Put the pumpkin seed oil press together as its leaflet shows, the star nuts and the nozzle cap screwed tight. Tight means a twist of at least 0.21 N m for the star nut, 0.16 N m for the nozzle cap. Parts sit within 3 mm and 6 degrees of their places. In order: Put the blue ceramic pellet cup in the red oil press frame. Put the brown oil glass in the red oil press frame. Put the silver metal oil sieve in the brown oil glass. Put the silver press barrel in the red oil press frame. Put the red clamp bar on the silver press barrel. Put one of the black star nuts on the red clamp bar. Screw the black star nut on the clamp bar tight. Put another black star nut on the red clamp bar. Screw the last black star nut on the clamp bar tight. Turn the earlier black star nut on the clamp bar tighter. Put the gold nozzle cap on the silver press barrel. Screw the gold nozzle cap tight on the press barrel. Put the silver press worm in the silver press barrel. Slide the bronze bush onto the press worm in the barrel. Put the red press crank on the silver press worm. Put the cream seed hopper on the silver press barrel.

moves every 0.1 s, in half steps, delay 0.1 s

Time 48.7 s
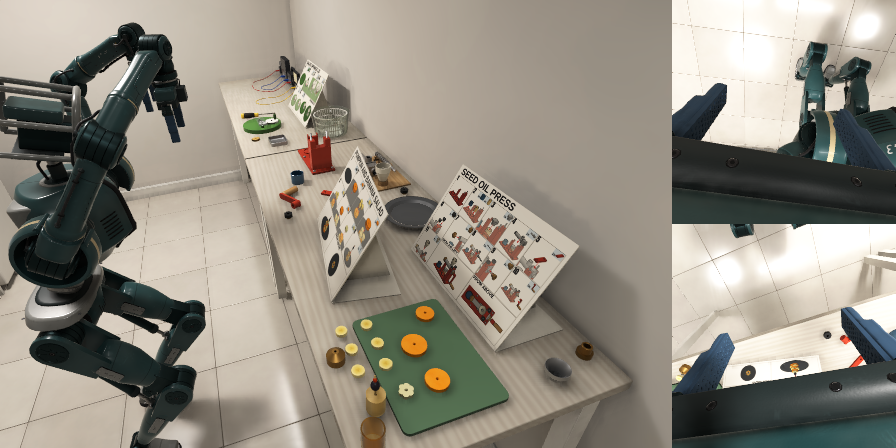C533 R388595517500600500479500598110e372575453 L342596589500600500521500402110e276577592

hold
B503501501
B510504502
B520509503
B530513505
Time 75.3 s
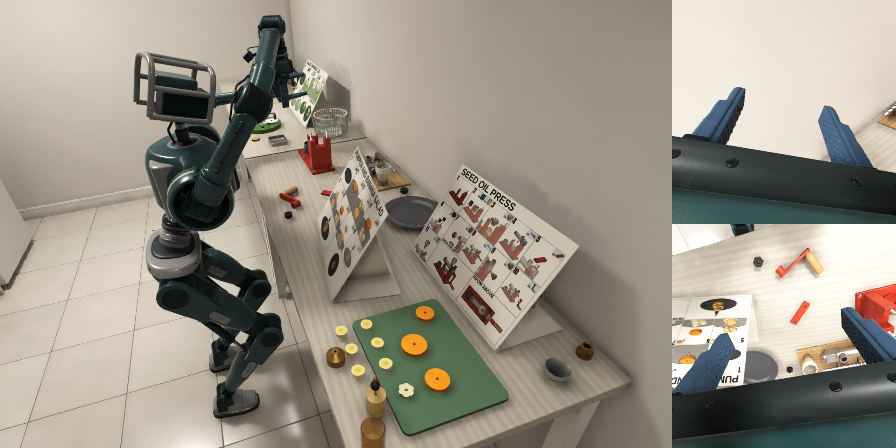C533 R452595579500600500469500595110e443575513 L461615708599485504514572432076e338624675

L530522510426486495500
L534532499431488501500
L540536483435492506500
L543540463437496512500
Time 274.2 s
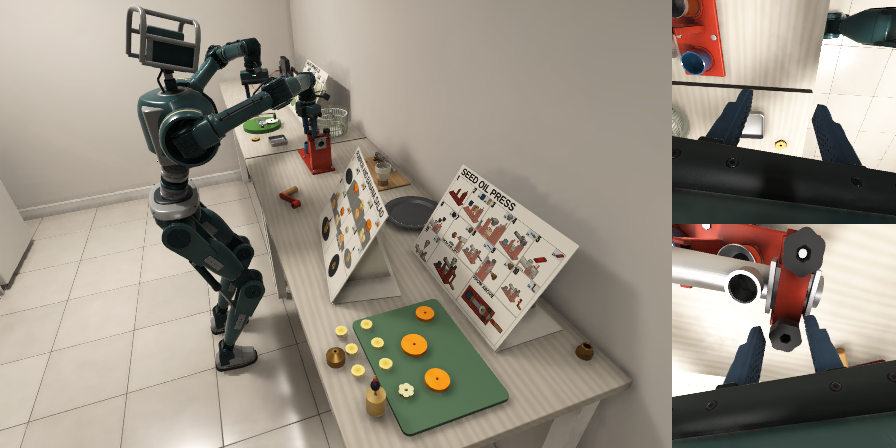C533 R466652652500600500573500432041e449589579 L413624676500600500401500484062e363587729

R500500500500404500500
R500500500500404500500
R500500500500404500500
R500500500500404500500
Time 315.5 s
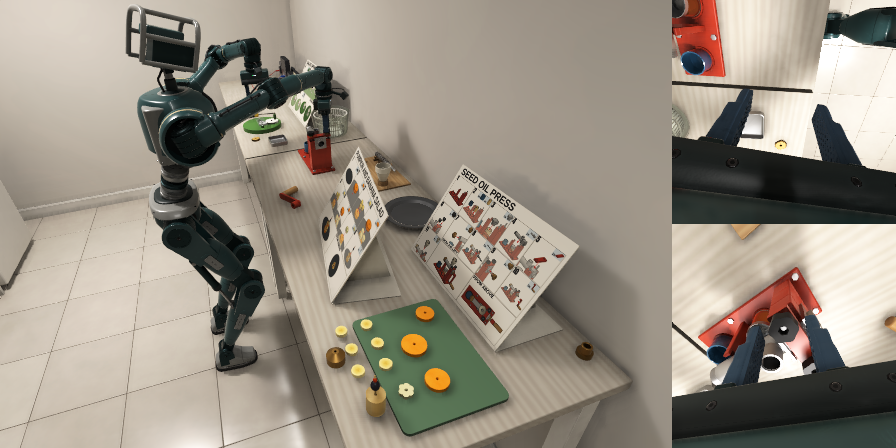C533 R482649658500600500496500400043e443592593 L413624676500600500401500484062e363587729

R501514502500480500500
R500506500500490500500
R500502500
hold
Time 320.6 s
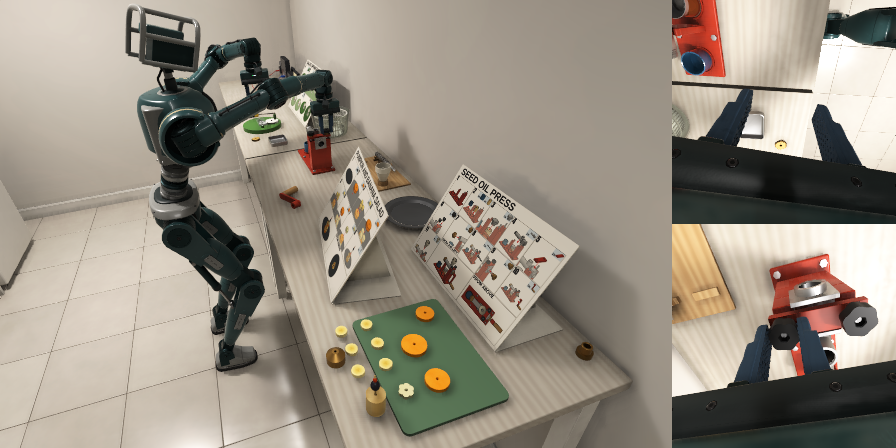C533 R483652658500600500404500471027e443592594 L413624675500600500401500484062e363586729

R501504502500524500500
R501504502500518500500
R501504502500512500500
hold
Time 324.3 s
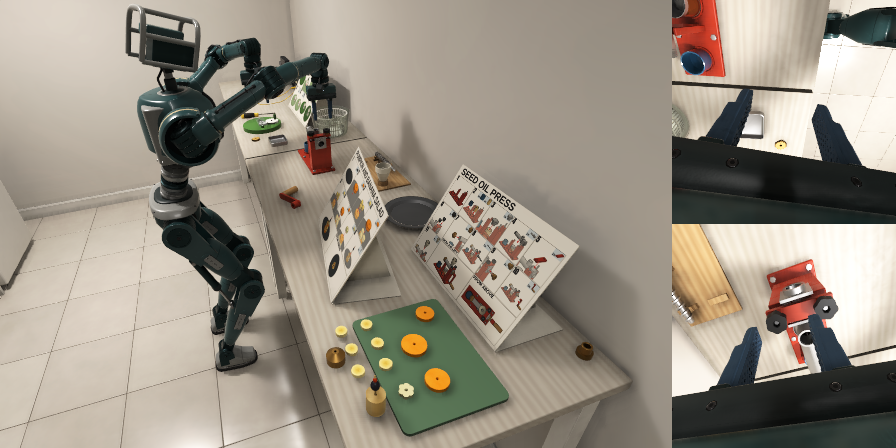C533 R480636653500600500403500477049e443581587 L413624676500600500401500484062e363586729

R505492476498484497500
R509486461498476494500
R510484450497470492500
R511482444497468492500
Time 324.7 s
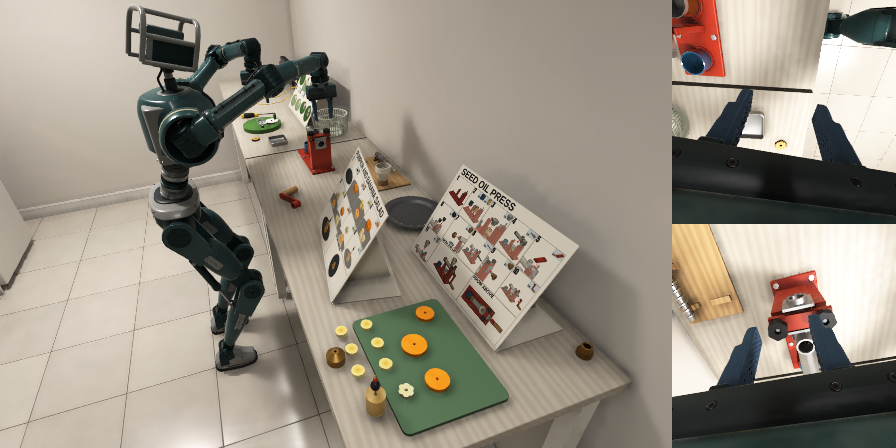C533 R481634648503600499406503466049e444578581 L413624676500600500401500484062e363586729

R511482444496468491500
R512482446496466491500
R513482448495466494500
R513482448495468494500
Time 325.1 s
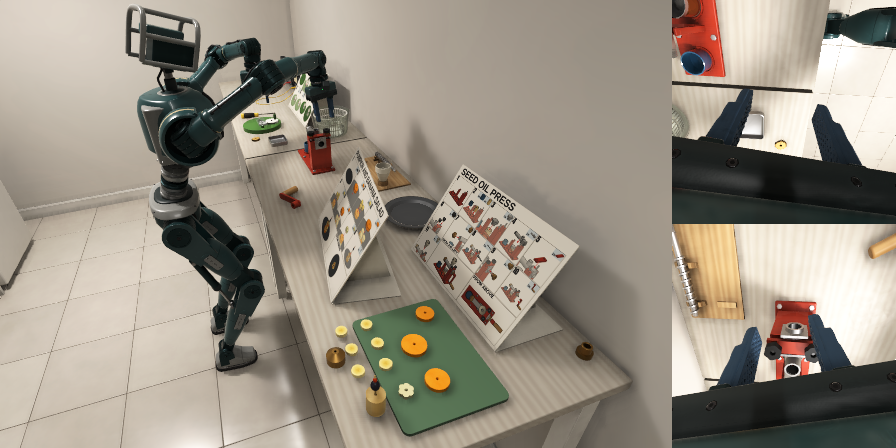C533 R483631637510600498416507446049e445573568 L413624675500600500401500484062e363586729

R512482446496468491500
R509484446496468491500
R511484447497468492503
R513482448497468492500
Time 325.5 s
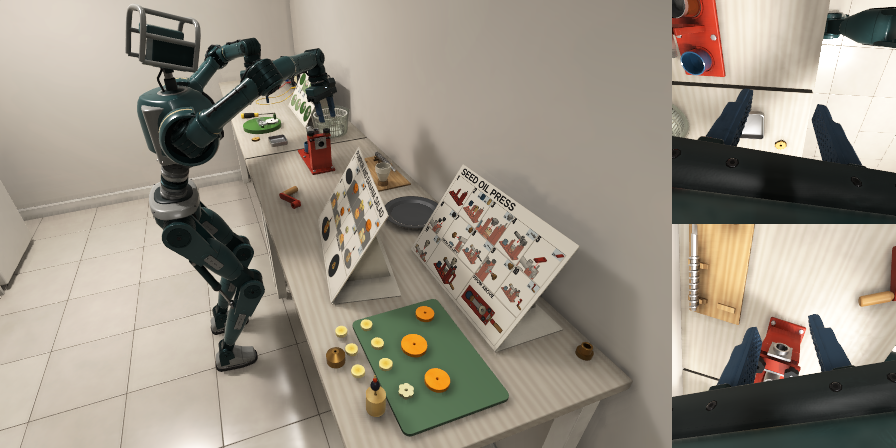C533 R486626623517598498435510424049e445570556 L413624675500600500401500484062e363586729

R512482449496468491496
R510484450494466492500
R511486447494466492500
R511486447497468492500
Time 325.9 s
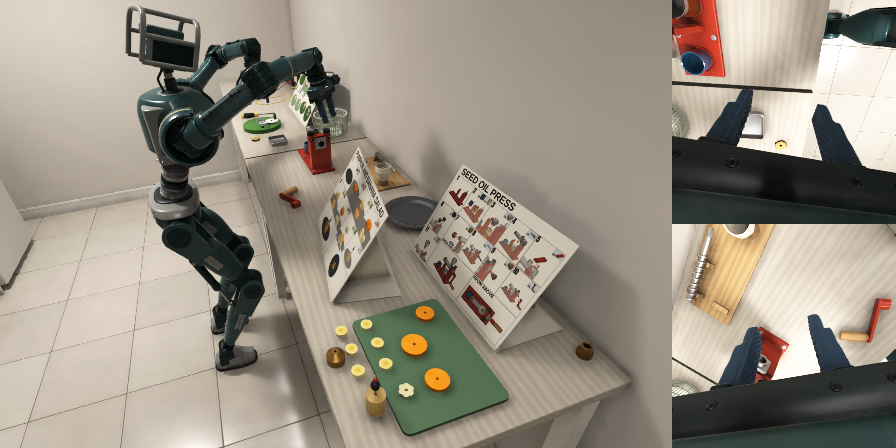C533 R488622612524597501458511410048e444569543 L413624676500600500401500484062e363586729

R511484447497468492500
R511482447496468491500
R509484448496468491503
R510484450497468492500
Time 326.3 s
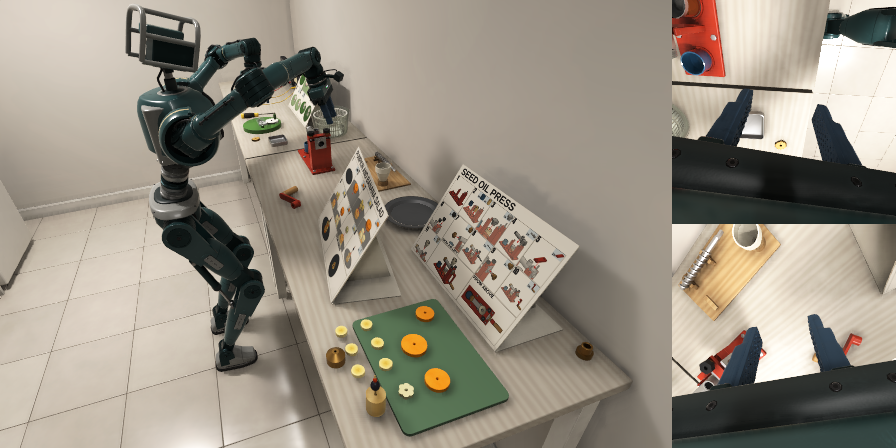C533 R491619600530595505483510402048e441571530 L413624676500600500401500484062e363586729

R510482450495468494497
R510482450494468492500
R509484448496466491500e479514451
R511484447497466492500
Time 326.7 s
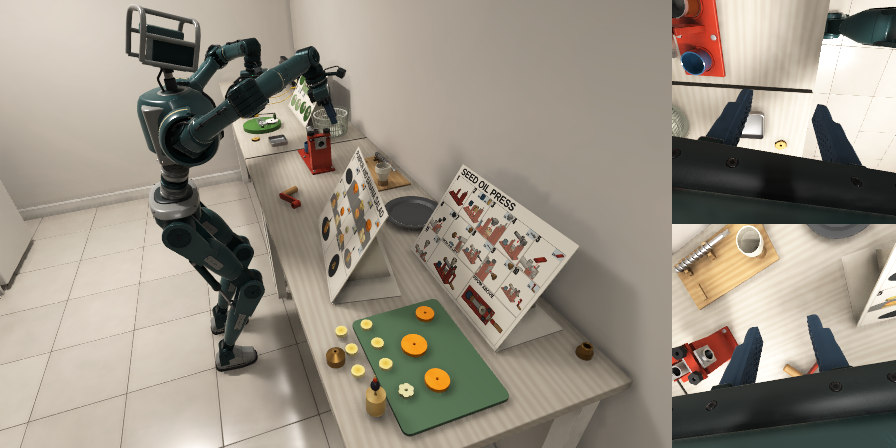C533 R493615590533594509505508400047e438574518 L413624675500600500401500484062e363586729

R511482447497468492500
R511482447496468491500
R507484450496468491500
R506486458496474495500
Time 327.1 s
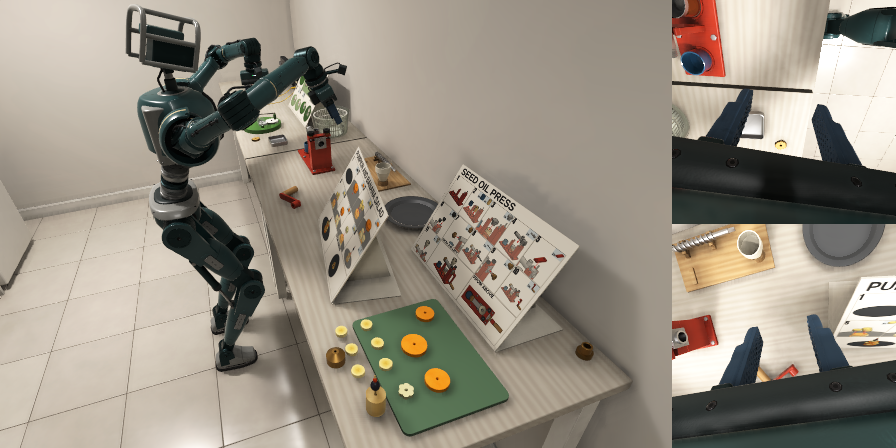C533 R495611577537592516534503406047e434579507 L413624676500600500401500484062e363587729

R506488471498482497500
R504494485498492497500
R501498494499498498500
hold
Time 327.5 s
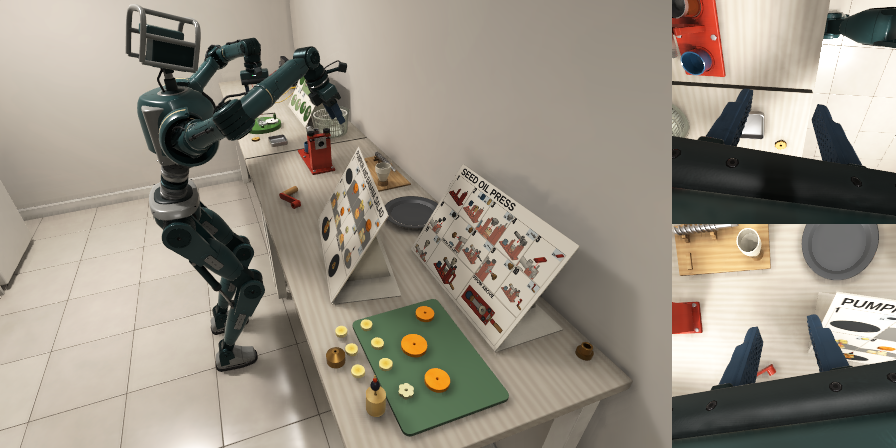C533 R496609570537591520547500412047e431582503 L413624675500600500401500484062e363587729

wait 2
B500499500
B500498501
R500502500 B500496501
B500494501
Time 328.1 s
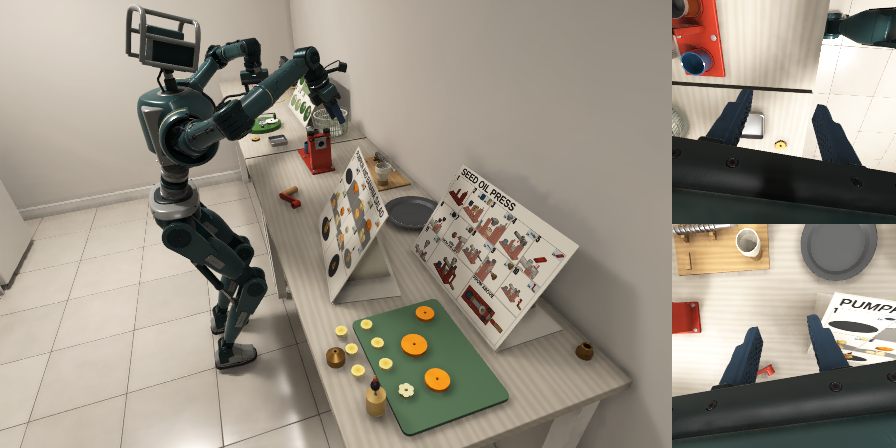C533 R496609569537591520547500412047e432582502 L413624675500600500401500484062e363587729

B499493501
B498492501
B498490501
B499489502
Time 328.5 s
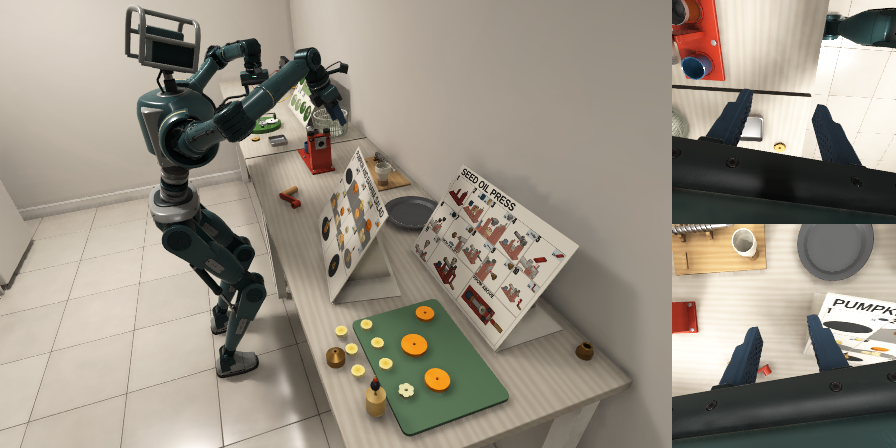C533 R497609567537591520548500412047e433582500 L413624672500600500401500484062e364587726

B499487503
B498486503
B498484502
B498483502
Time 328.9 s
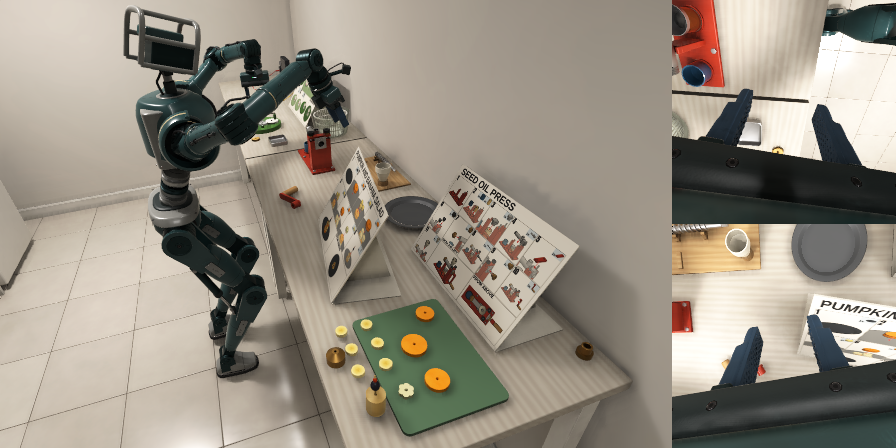C533 R499609562537591520548500412047e435582495 L414624667500600500401500483062e364587720

B497481503
B497480504
B497479504
B497477504
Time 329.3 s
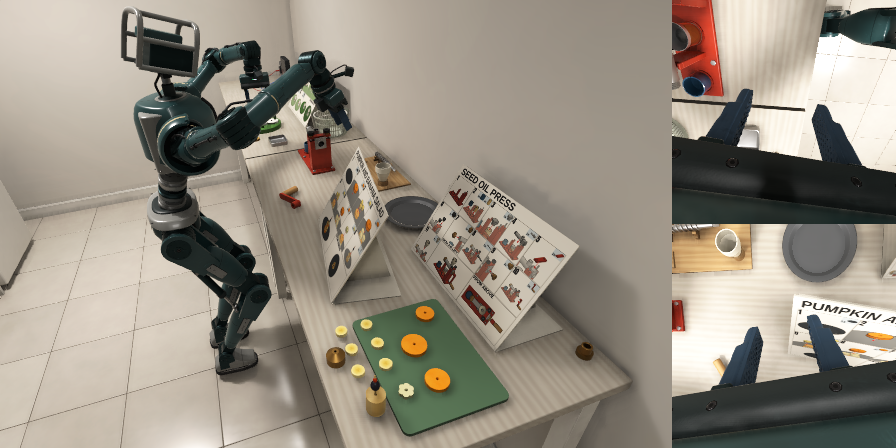C533 R501609555537591521549500413047e437582487 L415624659500600500402500482062e365587712

B497476504
B497475504
B497474504
B496473505
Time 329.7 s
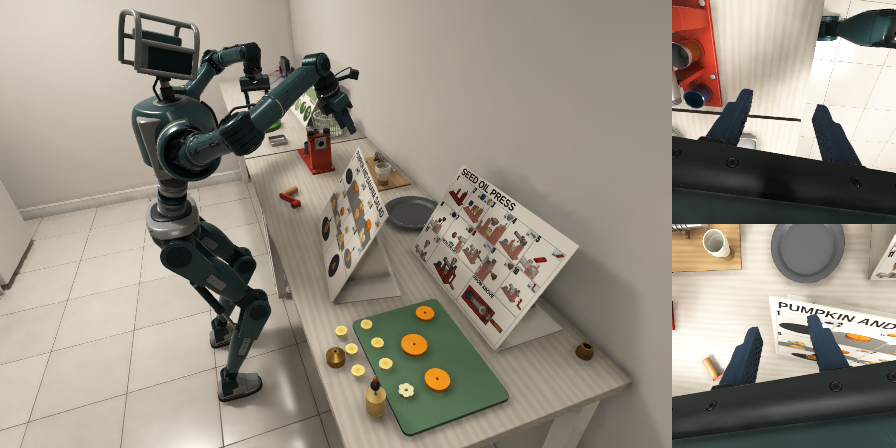C533 R504609546537591521550500414047e441582478 L417624649500600500402500481062e366587702

B496471505
B496470505
B496470505
B496469505
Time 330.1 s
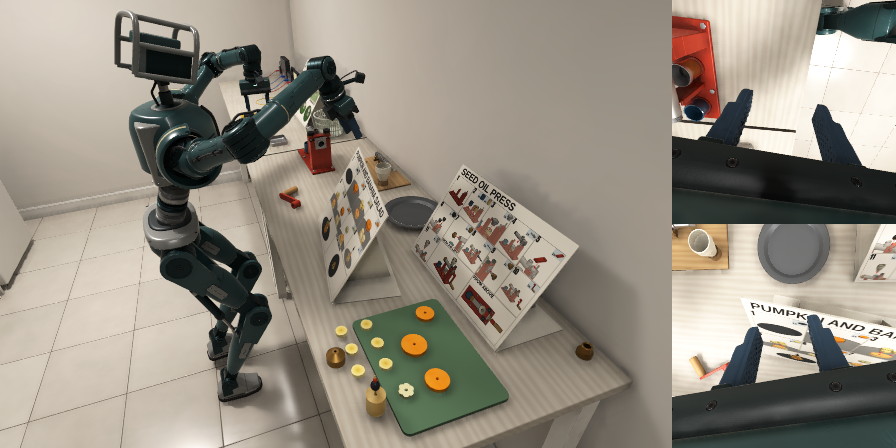C533 R508609535536591522552500414047e446582467 L419624637500600500402500479062e367587690

B496467505
B495466506
B495465506
B496465506
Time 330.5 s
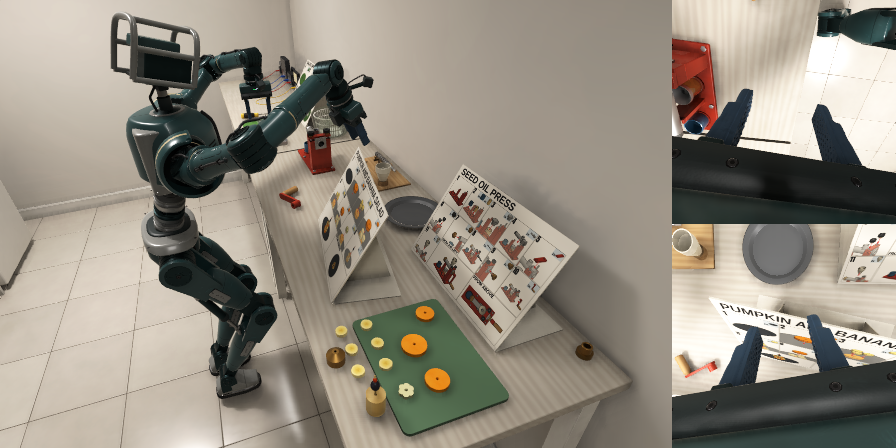C533 R513609524536591522553500415047e452582455 L422624624500600500403500477062e369587676

B496465506
B495464506
B495463506
B495462506
